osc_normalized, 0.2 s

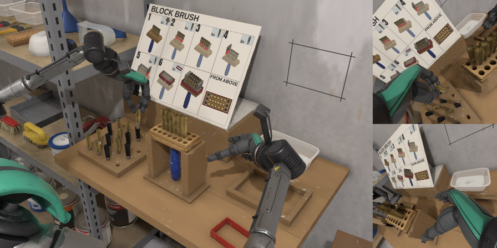R 615 -165 146, -19 86 -47, 98 13 -17, 96, tips 15 -12 123, 21 106 124, 4 106 125, -12 107 122, -28 104 102. L 600 121 171, -5 0 -100, -98 17 5, 3, tips 14 -38 124, 25 -59 126, 6 -53 124, -10 -41 57, -21 -40 52. Base. Camera -27 -575 692, 66 54 -53, 63 -78 -1

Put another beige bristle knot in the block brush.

[0.000, 0.000, 0.000, 0.000, 0.000, 0.000, -1.00, 0.000, 0.000, 0.000, 0.000, 0.000, 0.000, 0.000, 0.000, 0.000, 0.000, 0.000, 0.000, 0.000, 0.000, 0.000, 0.057, -0.072, 0.211, 0.006, 0.027, 0.086, 1.00, 0.000, 0.000, 0.000, 0.000, 0.000, 0.000, 0.000, 0.000, 0.000, 0.000, 0.000, 0.000, 0.000, 0.000, 0.000, 0.000, 0.000, 0.000]
